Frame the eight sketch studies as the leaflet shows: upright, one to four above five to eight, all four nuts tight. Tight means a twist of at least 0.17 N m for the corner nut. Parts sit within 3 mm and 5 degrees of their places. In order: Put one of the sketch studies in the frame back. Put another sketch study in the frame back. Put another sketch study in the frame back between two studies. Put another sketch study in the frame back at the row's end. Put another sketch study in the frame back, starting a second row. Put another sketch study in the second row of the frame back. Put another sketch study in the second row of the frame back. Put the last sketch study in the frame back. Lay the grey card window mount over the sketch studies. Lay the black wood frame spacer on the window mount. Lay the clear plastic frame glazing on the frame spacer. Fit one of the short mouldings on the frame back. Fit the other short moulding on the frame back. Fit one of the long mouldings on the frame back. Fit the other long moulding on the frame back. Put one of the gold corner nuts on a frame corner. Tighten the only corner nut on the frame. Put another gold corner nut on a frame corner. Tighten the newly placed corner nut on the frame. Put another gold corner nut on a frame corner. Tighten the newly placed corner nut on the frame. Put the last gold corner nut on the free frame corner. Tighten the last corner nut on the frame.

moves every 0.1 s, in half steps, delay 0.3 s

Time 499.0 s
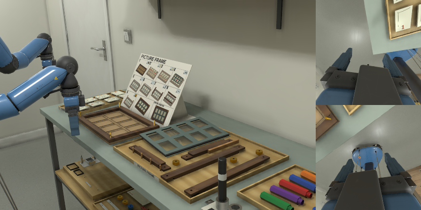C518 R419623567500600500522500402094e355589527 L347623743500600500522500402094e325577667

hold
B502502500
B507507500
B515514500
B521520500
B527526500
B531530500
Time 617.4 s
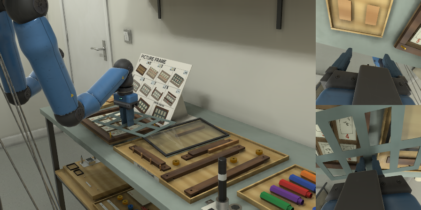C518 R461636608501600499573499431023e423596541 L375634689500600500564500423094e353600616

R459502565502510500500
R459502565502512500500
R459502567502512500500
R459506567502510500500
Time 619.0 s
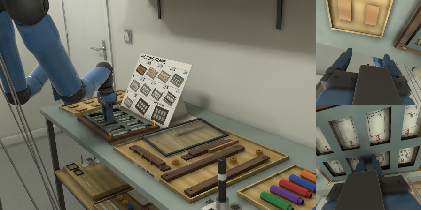C518 R438646645500600500554500416023e420585567 L375634689500600500564500423094e353600616

R504504502
R502502500500500502500
hold
R500500500
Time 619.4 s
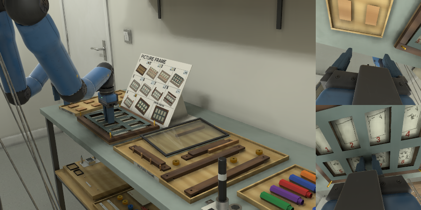C518 R438646645500600500554499416023e421584568 L375634689500600500564500423094e353600616

hold
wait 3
R500502498
R500504500
R500504500
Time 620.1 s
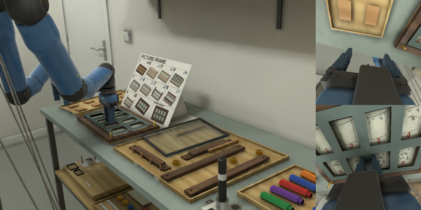C518 R439647646499600500554500416023e421584568 L375634689500600500564500423094e353600616

R498502502
R498500500
R500498498
hold
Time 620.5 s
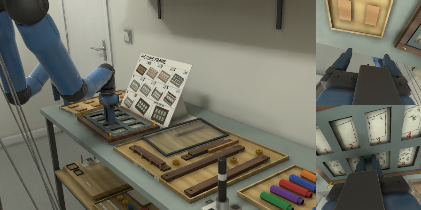C518 R439648646500600500554500416023e421584568 L375634689500600500564500423094e353600616

hold
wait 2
R498498502
hold
R498498500
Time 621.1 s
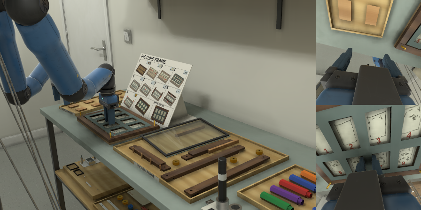C518 R439647645499600500554500416023e421584568 L375634689500600500564500423094e353600616

hold
hold
hold
hold
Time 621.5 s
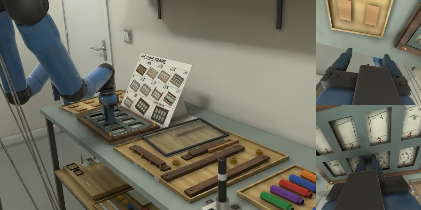C518 R438647646499600500554500416023e421584568 L375634689500600500564500423094e353600616

R498498500
hold
R498502498
R500504498
R500504500
R500504502
R500504500
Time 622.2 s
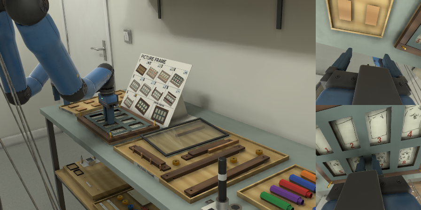C518 R438647646499600500554500416023e421584568 L375634689500600500564500423094e353600616

R500498500
hold
hold
hold
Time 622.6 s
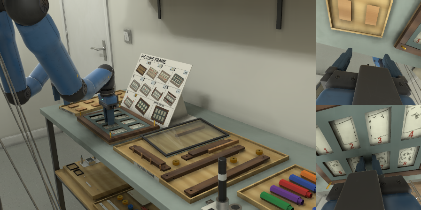C518 R438648646499600500554501416023e421584568 L375634689500600500564500423094e353600616

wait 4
R502500498
R502500496
R502502496
R500504498
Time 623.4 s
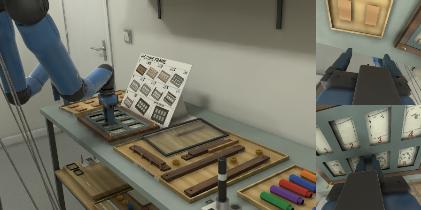C518 R438648646500600500554500416023e421584568 L375634689500600500564500423094e353600616

R500500500
hold
hold
hold
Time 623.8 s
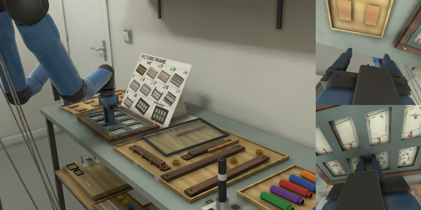C518 R438648645500600500554500416023e421584568 L375634689500600500564500423094e353600616

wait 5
R500500500
R500502500
R500504500
R500504498
R500502498
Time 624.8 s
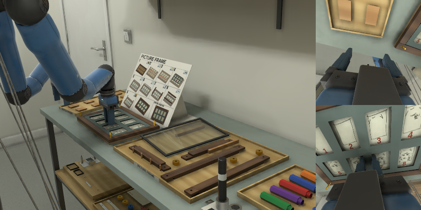C518 R438648645499600500554500416023e421584568 L375634689500600500564500423094e353600616

hold
R500504498
hold
R500500500
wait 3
